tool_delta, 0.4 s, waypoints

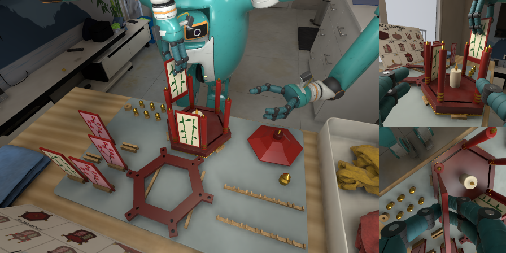R -64 321 534, 6 100 -5, 64 -8 -76, 0, tips 0 -8 145, 12 8 146, -12 8 146. L 194 405 456, -98 0 -19, -19 0 98, 89, tips 0 54 145, 12 -53 146, -12 -53 147. Base. Camera 1340, -5 74 67, 100 7 0

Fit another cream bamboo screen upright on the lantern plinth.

R500496560503499500500t500524485i500480490m500480490 L500500500500500500501t500500500i500499500m500499500 B500500500
